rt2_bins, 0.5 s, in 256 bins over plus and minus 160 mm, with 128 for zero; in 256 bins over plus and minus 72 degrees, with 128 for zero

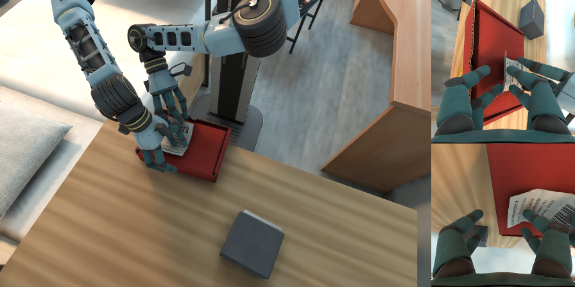R 518 -3 98, 3 47 -88, -100 -6 -6, 63, tips 19 -40 131, 19 40 131, -19 40 131, -19 -40 131. L 416 -38 107, 53 55 -65, 75 5 66, 26, tips 18 13 131, 19 -29 132, -19 -7 132, -19 18 131. Base. Camera 742 174 699, -44 -12 -89, -34 94 4

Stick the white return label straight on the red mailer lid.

0 128 128 128 128 128 128 108 128 128 128 128 129 128 128 128 128 128 128 128 128 128 128 128 128 128 197 128 128 128 128 128 128 128 130 126 128 128 128 128 128 128
